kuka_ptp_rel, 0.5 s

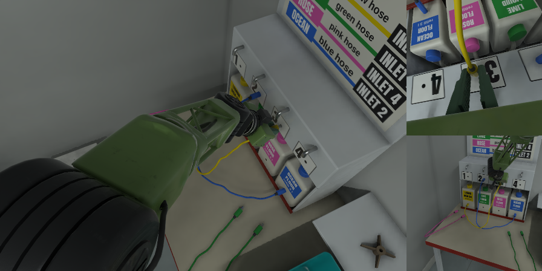R joints 4 40 95 104 -27 -75, 1020 -173 293, 51 -48 -71, 68 73 0, 16. Torso joints 705. Base. Camera 558 -154 1015, 44 19 -88, 39 -92 -1

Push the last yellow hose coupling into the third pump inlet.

PTP_REL {A1 0.61, A2 0.71, A3 -1.70, A4 1.74, A5 0.18, A6 -2.43}
GRIP(0.3)
SET_base({forward -0.1, left 0.1, turn_left 0.04})
